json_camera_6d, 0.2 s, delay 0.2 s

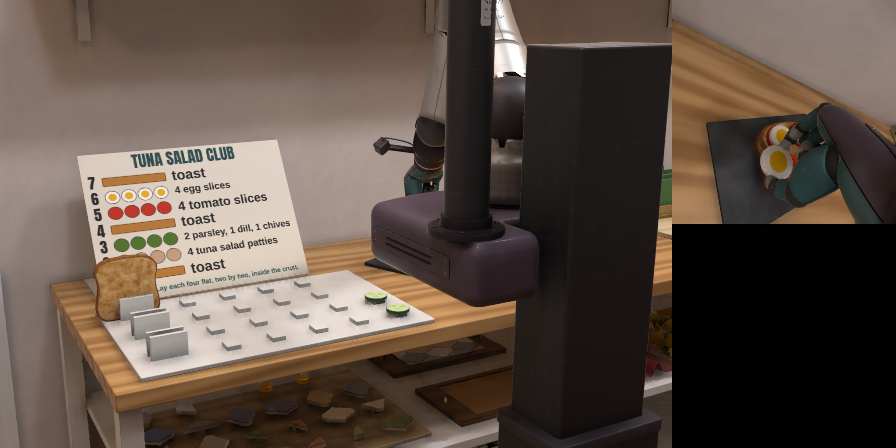R 165 -11 1764, 1 97 24, -12 -24 96, 22, tips 15 20 125, 15 69 126, 6 44 63, -10 42 56, -22 41 52. Base. Camera 529, -1 -97 -24
{"arm": {"position": [0.165, -0.011, 1.764], "rotation": [-0.993, 0.039, -0.112, -0.118, -0.237, 0.964], "gripper": 0.022, "thumb": [0.015, 0.020, 0.125], "index": [0.015, 0.069, 0.126], "middle": [0.006, 0.044, 0.063], "ring": [-0.010, 0.042, 0.056], "little": [-0.022, 0.041, 0.052]}, "base": [0.000, 0.000, 0.000]}

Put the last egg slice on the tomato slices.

{"arm": {"position": [0.205, -0.011, 1.789], "rotation": [-0.996, 0.030, -0.084, -0.089, -0.246, 0.965], "gripper": 0.007, "thumb": [0.016, 0.032, 0.123], "index": [0.016, 0.058, 0.123], "middle": [0.006, 0.044, 0.063], "ring": [-0.011, 0.042, 0.056], "little": [-0.021, 0.041, 0.052]}, "base": [0.000, 0.000, 0.000]}
